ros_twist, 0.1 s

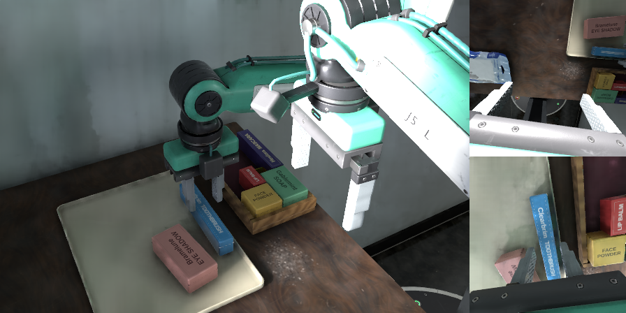R 504 -233 63, 0 0 -100, -100 -10 0, 39. L 424 -9 240, 0 0 -100, 0 -100 0, 110. Camera 696 359 620, -31 -74 -60, -92 39 0

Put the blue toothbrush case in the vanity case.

right_twist: {linear: {x: -0.001, y: -0.001, z: -0.044}, angular: {x: 0.00, y: 0.00, z: 0.00}}
right_gripper: {position: 0.039}
left_twist: {linear: {x: 0.000, y: 0.000, z: 0.000}, angular: {x: 0.00, y: 0.00, z: 0.00}}
left_gripper: {position: 0.110}
